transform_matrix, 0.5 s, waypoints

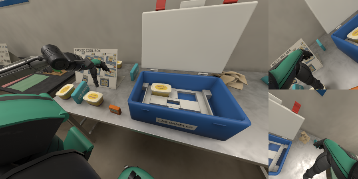R 546 -210 1332, 0 0 -100, 100 0 0, 96, tips 15 -12 123, 21 106 124, 4 106 125, -13 107 122, -28 104 102. L 360 447 1028, 22 6 -97, -94 -26 -22, 96, tips 15 12 123, 21 -105 124, 3 -105 125, -12 -105 122, -28 -100 104. Base. Head 35 35. Camera 133 51 1288, 58 47 -66, 57 -82 -8
right matrix: 0.000 1.000 -0.001 0.546 1.000 0.000 0.000 -0.210 0.000 -0.001 -1.000 1.332; gripper: 0.096; thumb: 0.015 -0.012 0.123; index: 0.021 0.106 0.124; middle: 0.004 0.106 0.125; ring: -0.013 0.107 0.122; little: -0.028 0.104 0.102
left matrix: 0.262 -0.941 0.216 0.360 -0.965 -0.255 0.057 0.447 0.001 -0.224 -0.975 1.028; gripper: 0.096; thumb: 0.015 0.012 0.123; index: 0.021 -0.105 0.124; middle: 0.003 -0.105 0.125; ring: -0.012 -0.105 0.122; little: -0.028 -0.100 0.104
base: 0.000 0.000 0.000
head: 0.612 0.612

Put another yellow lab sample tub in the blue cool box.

right matrix: 0.000 1.000 -0.001 0.546 1.000 0.000 0.000 -0.211 0.000 -0.001 -1.000 1.332
left matrix: 0.245 -0.947 0.207 0.311 -0.969 -0.239 0.055 0.523 -0.003 -0.214 -0.977 0.981; thumb: 0.015 0.012 0.124; index: 0.021 -0.105 0.125; middle: 0.004 -0.105 0.125; ring: -0.012 -0.106 0.122; little: -0.028 -0.104 0.102
